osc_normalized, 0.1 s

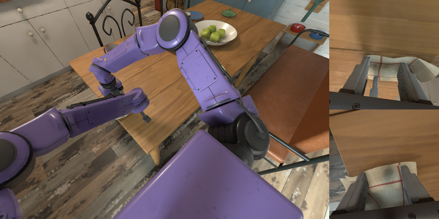R 578 -161 774, 0 0 -100, 0 -100 0, 57. L 490 -179 780, 55 -2 -84, 10 99 4, 49. Camera 99 -48 1335, 39 -38 -84, -69 -72 0

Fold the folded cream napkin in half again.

[0.000, 0.000, 0.000, 0.000, 0.000, 0.000, -0.21, -0.013, 0.003, 0.000, 0.000, 0.000, 0.000, -0.04]
